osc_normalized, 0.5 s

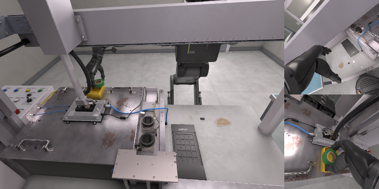R 421 -606 1035, -1 1 -100, 91 -41 -1, 55, tips 15 13 125, 24 82 125, 6 82 125, -10 42 56, -22 42 51. L 301 -24 1278, 0 0 -100, -100 0 0, 96, tips 15 12 123, 21 -106 124, 4 -106 125, -13 -107 122, -28 -104 102. Camera 1096 -268 1488, -78 -11 -62, -9 99 -6

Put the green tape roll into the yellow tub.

[0.027, -0.176, -0.034, 0.000, 0.000, 0.000, 0.17, 0.000, 0.000, 0.000, 0.000, 0.000, 0.000, 0.000, 0.000, 0.000, 0.000, 0.000, 0.000, 0.000, 0.000, 0.000, 0.002, 0.001, 0.000, 0.000, 0.000, 0.000, -1.00, 0.000, 0.000, 0.000, 0.000, 0.000, 0.000, 0.000, 0.000, 0.000, 0.000, 0.000, 0.000, 0.000, 0.000, 0.000]
